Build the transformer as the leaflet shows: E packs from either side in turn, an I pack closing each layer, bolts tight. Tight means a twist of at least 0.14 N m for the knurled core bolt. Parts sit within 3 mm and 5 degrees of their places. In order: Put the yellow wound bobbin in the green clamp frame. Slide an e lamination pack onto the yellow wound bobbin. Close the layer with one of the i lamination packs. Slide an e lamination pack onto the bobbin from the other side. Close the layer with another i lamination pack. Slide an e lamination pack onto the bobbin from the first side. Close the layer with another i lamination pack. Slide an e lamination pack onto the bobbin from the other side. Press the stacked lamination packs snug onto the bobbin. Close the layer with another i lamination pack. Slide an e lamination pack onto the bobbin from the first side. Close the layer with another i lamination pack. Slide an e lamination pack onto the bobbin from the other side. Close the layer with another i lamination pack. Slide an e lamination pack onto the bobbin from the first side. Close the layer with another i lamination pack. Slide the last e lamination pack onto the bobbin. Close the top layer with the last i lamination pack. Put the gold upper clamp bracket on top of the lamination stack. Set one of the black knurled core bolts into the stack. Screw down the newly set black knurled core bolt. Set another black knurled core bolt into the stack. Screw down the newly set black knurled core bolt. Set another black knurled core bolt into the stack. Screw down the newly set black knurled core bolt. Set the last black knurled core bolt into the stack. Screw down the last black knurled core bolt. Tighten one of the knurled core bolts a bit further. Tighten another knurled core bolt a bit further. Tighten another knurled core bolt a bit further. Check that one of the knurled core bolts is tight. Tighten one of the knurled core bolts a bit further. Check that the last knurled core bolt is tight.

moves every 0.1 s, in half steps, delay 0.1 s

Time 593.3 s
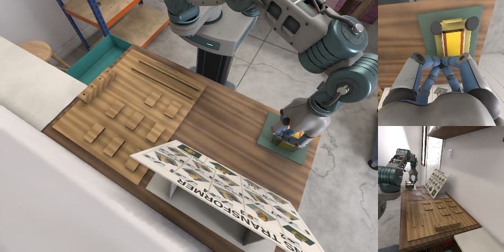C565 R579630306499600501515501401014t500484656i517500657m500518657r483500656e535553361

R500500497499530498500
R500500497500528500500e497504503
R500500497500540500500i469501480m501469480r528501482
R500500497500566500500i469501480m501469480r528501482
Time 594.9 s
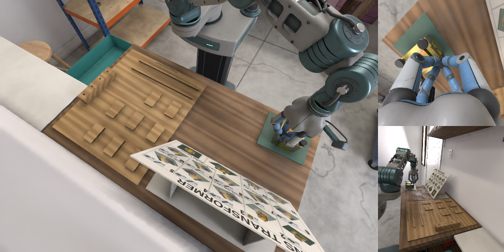C565 R579630306500600500409500541014t500485656i517500657m500518657r483500656e535551362

Rt500511494i476502486m502476485r521502487
Rt500513494i475502485m502474484r523502486
Rt500515493i472502483m502471482r526502484
R500498500t500508496i485501492m501485492r514501493
R500496500t500500499i499500500m500501500r499500500
R500494500500476500500t500498500i502500500m500502500r498500500
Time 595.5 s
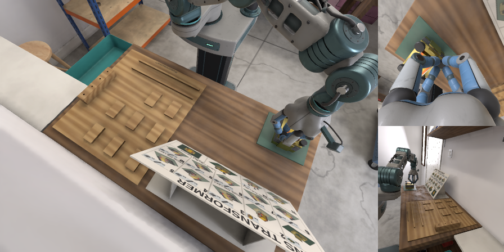C565 R579630306500600500412500548015t500484657i517500658m500518657r483500657e535551362

R500494500500432500500t500497500i503500500m500503500r497500500e497504503
R500496500500400500500t500497500
R498500501500390500500t500498500r499500500
R500500500500388500500t500498500i502500500m500501500r499500500
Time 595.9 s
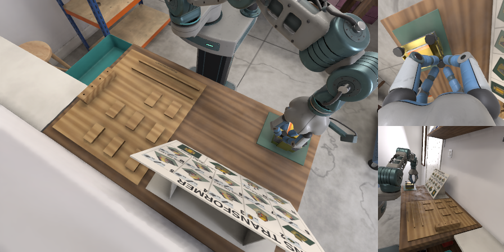C565 R579629306500600500400500496021t500481656i520500658m500521658r480500657e535551362

R500498500500388500500t500498501i502500500m500501500r498500501e500508497
R500500500500390500500t500498501
R498500501500390500500
R500500500500390500500t500499500r499500500
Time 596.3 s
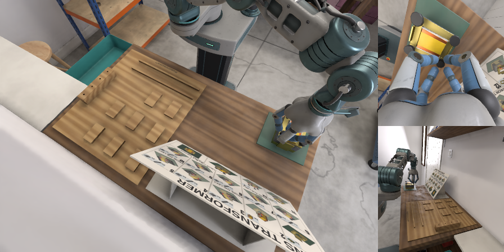C565 R579629306500600500435500424025t500479657i522500658m500522658r478500657e535552362

R500500500500390500500t500499500
R500500500500388500500e498508501
R500500500500388500500
R500500500500390500500
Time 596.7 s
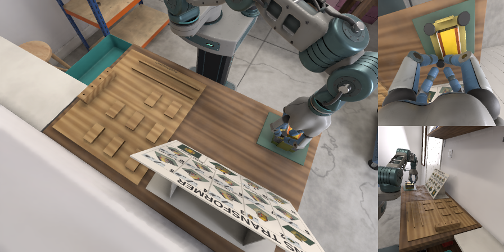C565 R579629306500600500513500401026t500478657i522500658m500522658r478500657e535552362

R500498500500390500500
R500498500500390500500e498506501
R498500501500390500500
R500500500498388501500
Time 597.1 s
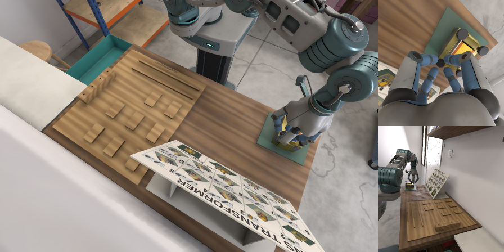C565 R579629306500600500587500452026t500478657i522500658m500522658r478500657e534554362

R500500500498388501500
R501500502500390500500e500504500
R500500500500390500500
R500500500500390500500
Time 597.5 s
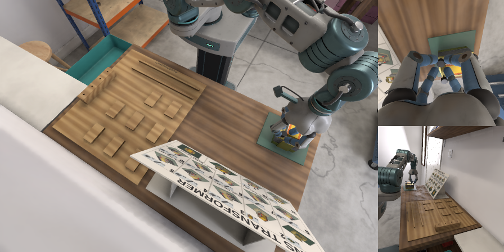C565 R579629306500600500597500522026t500478657i522500658m500522658r478500657e534554362

R500500500500390500500
R500500500500388500500e497506503
R498500501500388500500
R498502501498390501500
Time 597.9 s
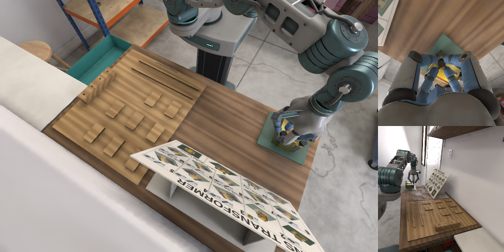C565 R579629306500600500549500587026t500478657i522500658m500522658r478500657e534554362

R500506500498390501500
R500506500500414500500e498508501
R500504500500458500500
hold
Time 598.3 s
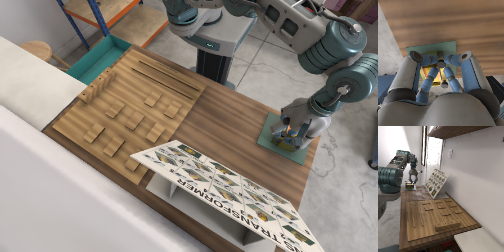C565 R579630306500600500482500598026t500478657i522500658m500522658r478500657e534555362

hold
hold
Rt500505500i494500500m500495500r505500500
hold
Rt500505500i494500500m500495500r505500500
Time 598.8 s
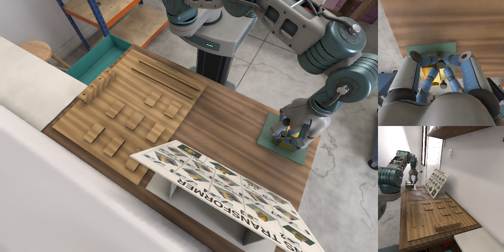C565 R579630306500600500481500598024t500478657i521500658m500522658r479500657e535556362

Rt500501500i499500499m500500499
Rt500507496i487500493m500488494r512500494
Rt500514492i475500486m500476487r523500487
R500500500500514500500t500517491i472500483m500472484r526500484
R500498500500542500500t500514493i475500486m500477487r522500487
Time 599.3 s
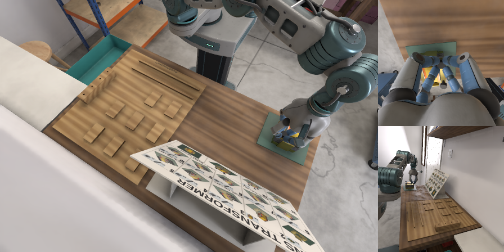C565 R579630306500600500481500598016t500483657i518500658m500518657r483500657e535556362

R500500500500562500500t500512494i477500487m500479488r521500488
R500500500500568500500
R501498502500570500500
R501500502500570500500t500513493i476500486m500477487r522500487
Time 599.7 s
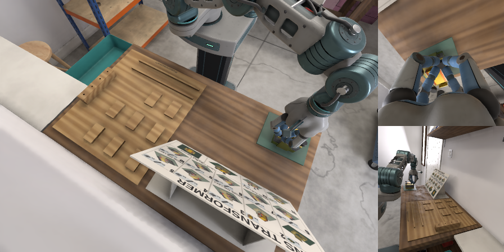C565 R579630306500600500520500598015t500483656i517500658m500518657r483500657e535555362

R501500502500568500500t500515492i473500484m500475485r525500485e498504501
R501500502500568500500t500517491i471500482m500473483r527500483
R500500500500570500500t500516491i471500481m500473483r527500482
R500500500500570500500
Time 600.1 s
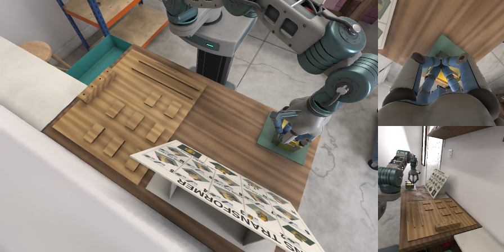C565 R579630306500600500566500575012t500485656i516500657m500516656r485500656e534555362

R500502500500570500500
R500510500500570500500t500510494i479500487m500481488r519500488
R500510500500570500500t500511494i478500486m500480487r520500487e498508501
R500510500500570500500t500512493i477500485m500479486r521500486
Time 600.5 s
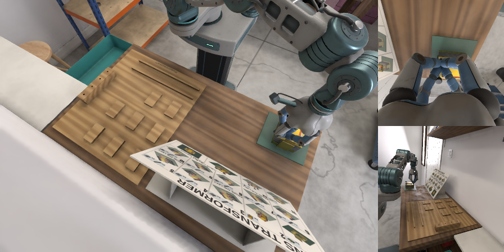C565 R579629306500600499594500533003t500488654i511500655m500511654r489500654e535553362

R500510500502558499500
R500510500503540500500
R500510500501530502500
R500510500500526500500
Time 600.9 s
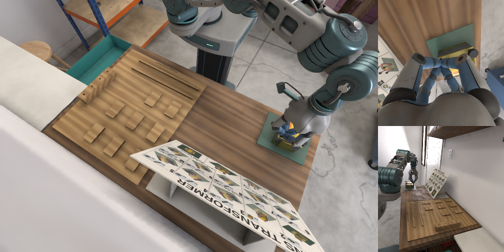C565 R579629306500600500600500492004t500488654i511500655m500511654r489500654e534554362

R500510500500524500500
R500510500500524500500
R500510500501524502500
R500510500501524502500
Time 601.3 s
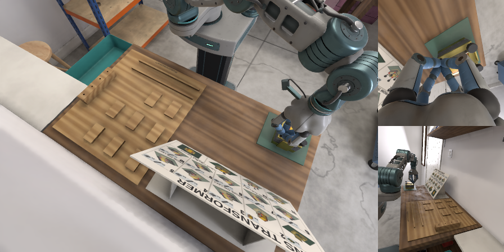C565 R579629306500600500597500475004t500488654i511500655m500511654r489500654e534554362

R500510500500524500500
R500510500500524500500
R500510500500524500500
R500510500501524502500
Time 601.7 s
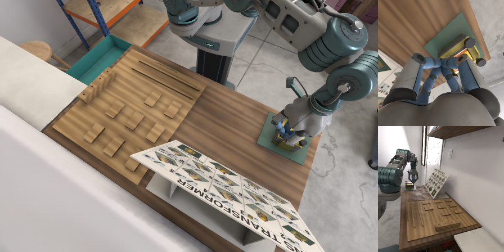C565 R579629306500600500591500459004t500488654i511500655m500511654r489500654e534553362

R500510500500524500500
R500510500500526500500
R500510500500526500500
R500510500501524502500
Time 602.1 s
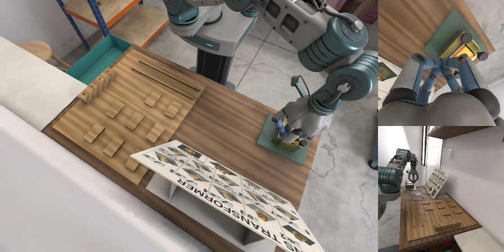C565 R579629306500600499583499444004t500488654i511500655m500511654r489500654e534553362

R500510500501524502500
R500510500500524500500
R500510500500524500500e498508501
R500510500501526502500e502512499
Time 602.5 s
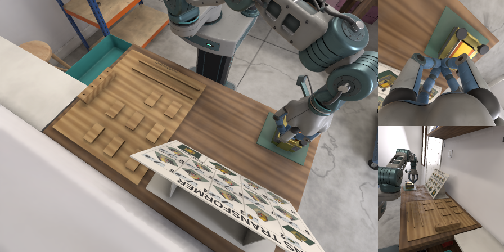C565 R579629306500600500572500431004t500488654i511500655m500511654r489500654e534553362

R500510500501526502500
R501510502500524500500
R501510502500524500500t500513492i476500484m500478485r522500485
R502500499500496500500
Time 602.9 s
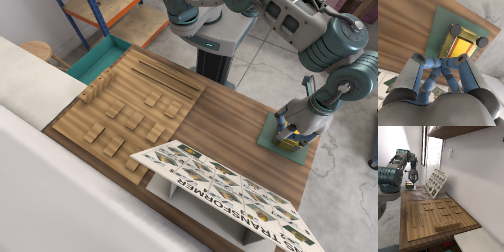C565 R579629306500600500559500419004t500488654i511500655m500511654r489500654e534553362

hold
hold
hold
hold
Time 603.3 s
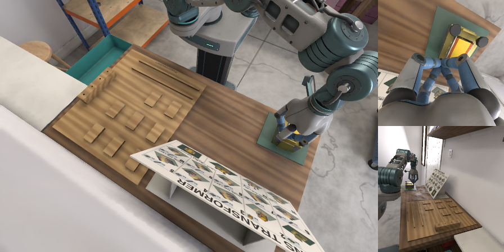C565 R579629306500600500560500420004t500488654i511500655m500511654r489500654e534553362

R500504500500520500500
R500508500500538500500
R500508500501530502500
hold
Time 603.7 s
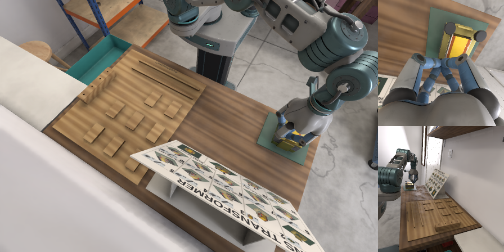C565 R579629306500600500546499411004t500488654i511500655m500511654r489500654e534553362

hold
R500500500500500500500
hold
hold
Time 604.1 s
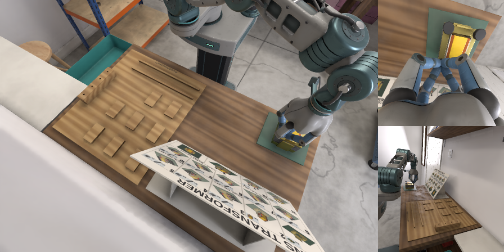C565 R579629306500600500545500411004t500488654i511500655m500511654r489500654e535553362

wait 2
R500504500t500509495i482500488m500483489r517500489
R500508500500504500500t500499499i496500496m500497497r503500497
Rt500491503i508500502m500509503r491500503
Rt500489504i511500503m500512504r488500504
Rt500488505i513500504m500512504r487500505
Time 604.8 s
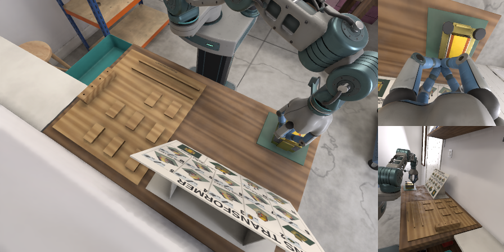C565 R579629306500600500544500410006t500487654i512500654m500512654r488500654e535553362

Ri511500503r489500503
Rt500499500i504500501m500502500r496500501
R500496500i499500500r500500499
R500492500t500502499r502500499
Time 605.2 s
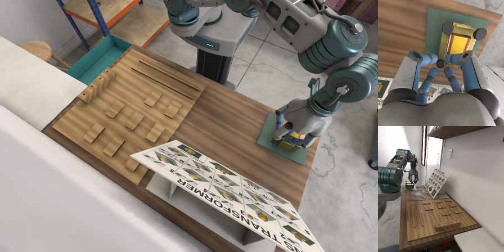C565 R579630306500600500544500410028t500476658i525500658m500523657r475500658e535553362

R498486501
R498488501r502500500
Rr501500500
hold
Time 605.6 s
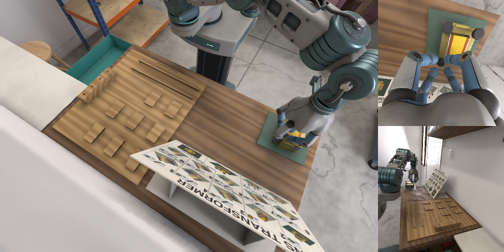C565 R579628306500600500544500410026t500477657i523500658m500522657r477500657e534552362

hold
R500490500
R504480502500502500500
R523474510500512500500
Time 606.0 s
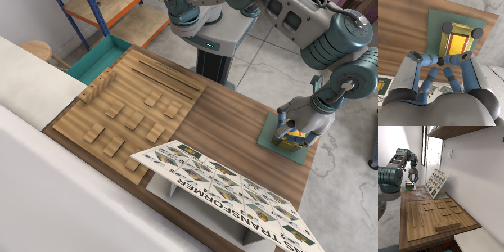C565 R579626306500600500543500410026t500477657i523500658m500522657r477500657e534552362

R544472519500524500500
R571480530500536500500
R586492539500544500500
R580506535500540500500
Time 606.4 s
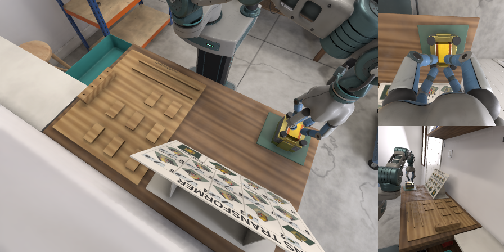C565 R591622311500600500524500403026t500477657i522500658m500522657r477500657e540550363

R563516526500532500500
R538524515500522500500
R519526508500510500500e513520500
R507524502
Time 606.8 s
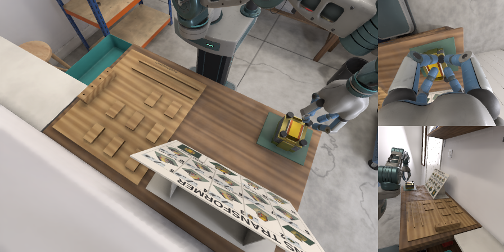C565 R603626316499600500502500400026t500477657i522500658m500522657r477500657e549552364

R501516502
R501510502
hold
hold
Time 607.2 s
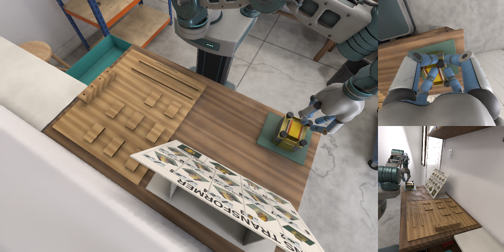C565 R603629316499600500502500400026t500477657i522500658m500522657r477500657e550555364

hold
R497504500
R497510500
hold
R500502500
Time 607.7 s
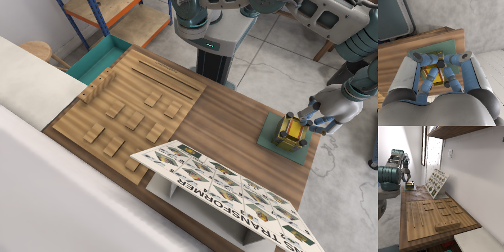C565 R603630316500600500503500400026t500477657i522500658m500522657r477500657e550555364

hold
hold
Rt500505500i495500500m500496500r505500500
hold
Rt500505500i495500500m500496500r505500500
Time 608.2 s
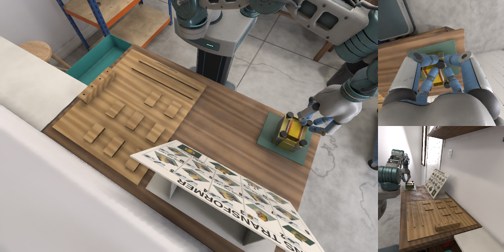C565 R603630316500600500503500400022t500480657i520500658m500521657r479500657e550555364

Rt500500499i495500500m500496500r500500499
Rt500504498i493500497m500494497r507500497
Rt500512494i482500490m500482491r519500490
R500500500500516500500t500515492i478500486m500479487r523500487
R500500500500540500500t500514493i479500487m500480488r522500488
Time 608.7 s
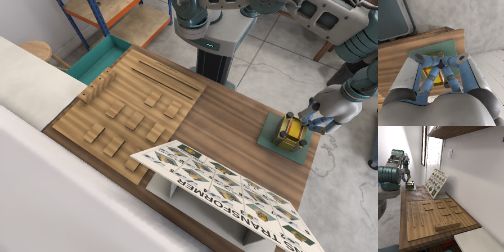C565 R603630316500600500498500400016t500483656i517500657m500518657r482500657e550555364

R498500501500558500500
R498500501500564500500i479500488m500479488r523500487
R498504501500564500500m500482490r521500488
R500508500500564500500t500507497i486500492m500487493r514500492
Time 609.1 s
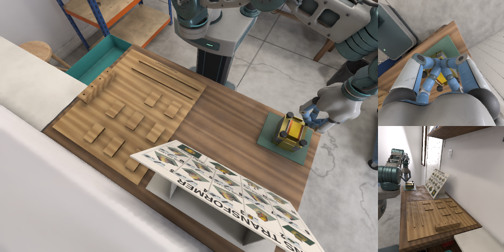C565 R603629316500600500460500408004t500489654i511500654m500512653r488500654e550554364

R500510500500566500500t500507496i485500491m500486492r515500491e498504501
R500510500501566502500t500508495i484500490m500485491r516500490e502508499
R500510500501556502500i483500489m500484490r517500489
R500510500500538500500t500509495i482500489m500483490r518500489
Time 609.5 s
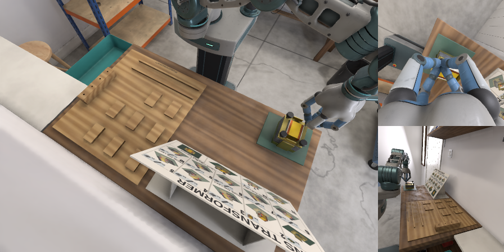C565 R603629316500600500423500436004t500489654i511500654m500512654r488500654e550554364

R500510500500526500500t500510494i481500488m500482489r519500488
R500510500500524500500t500511494i480500487m500481488r520500487
R500510500500524500500t500512493i479500486m500480487r521500486
R500510500500522500500t500513492i478500485m500479486r522500485
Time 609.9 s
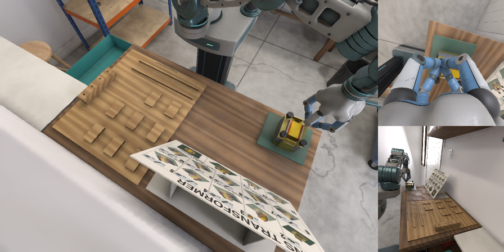C565 R603629316500600500412500453004t500488654i511500654m500512654r488500654e550553364

R500510500501522502500
R500510500501524502500
R500510500500524500500
R500510500500522500500
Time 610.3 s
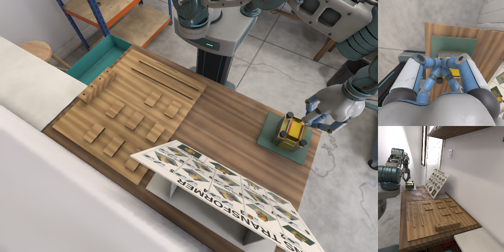C565 R603629316500600500405500468004t500489654i511500654m500512654r488500654e550553364

R500510500500522500500
R500510500501522502500
R500510500501532502500
R500500500500498500500
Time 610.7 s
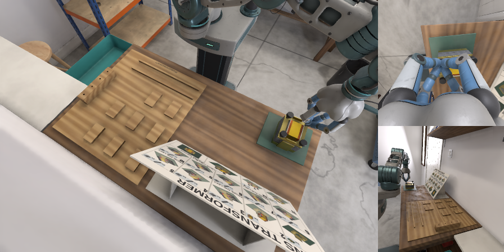C565 R603629316500600500401500483004t500489654i511500654m500511654r488500654e550553364

hold
hold
hold
hold
R500506500500520500500
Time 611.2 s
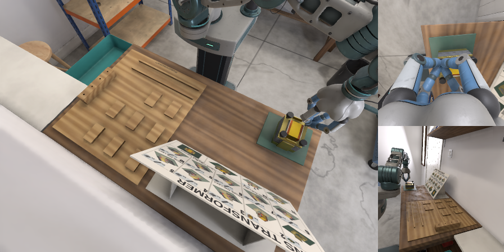C565 R603629316500600500402500480004t500489654i511500654m500511654r488500654e550552364

R500510500500538500500
R500512500500530500500
hold
hold
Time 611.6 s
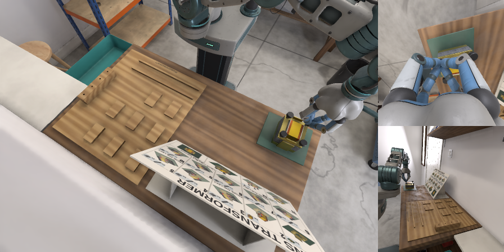C565 R603629316500600499400500497004t500488654i511500654m500512654r488500654e550552364

R502502499500500500500
hold
hold
hold
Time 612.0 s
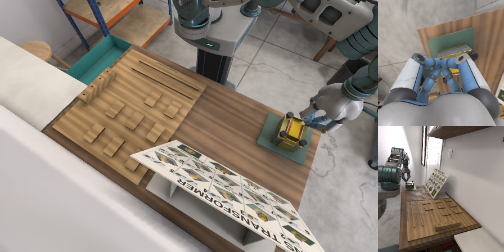C565 R603629316500600499400500497004t500488654i511500654m500512654r488500654e550552364

R500500500500500500500
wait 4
R500504500500502500500t500510494i481500488m500482488r519500488
R500508500500504500500t500501499i493500496m500494496r507500496
R500510500501506502500t500492503i507500502m500507502r494500502
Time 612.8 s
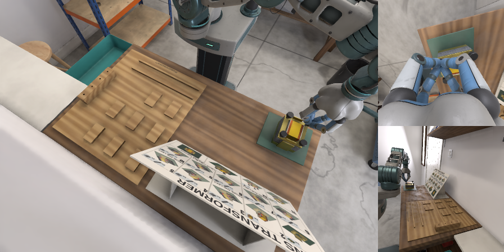C565 R603629316500600499400500496004t500488654i511500654m500512654r488500654e550552364

Rt500489504i511500504m500511504r489500504
R500510500t500489504i513500504m500511504r487500504
Ri513500504r486500505
Rt500499500i505500501r484500506
